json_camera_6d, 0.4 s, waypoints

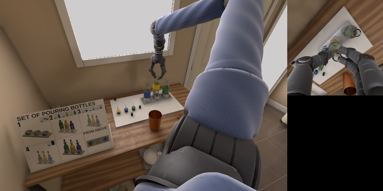R 106 -153 999, 0 81 59, 89 27 -37, 14, tips 0 -17 176, 15 19 178, -15 19 177. Base. Head -57 36. Camera 703, 0 -80 -59
{"arm": {"position": [0.106, -0.153, 0.999], "rotation": [0.451, -0.523, 0.723, 0.892, 0.266, -0.365], "gripper": 0.014, "thumb": [0.000, -0.017, 0.176], "index": [0.015, 0.019, 0.178], "middle": [-0.015, 0.019, 0.177]}, "base": [0.000, 0.000, 0.000], "head": [-0.995, 0.630]}

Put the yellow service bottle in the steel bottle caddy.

{"arm": {"position": [0.111, -0.136, 1.004], "rotation": [0.474, -0.518, 0.712, 0.880, 0.276, -0.386], "gripper": 0.000, "thumb": [0.000, -0.008, 0.172], "index": [0.015, 0.010, 0.175], "middle": [-0.015, 0.014, 0.176]}, "base": [0.000, 0.000, 0.000], "head": [-0.992, 0.629]}
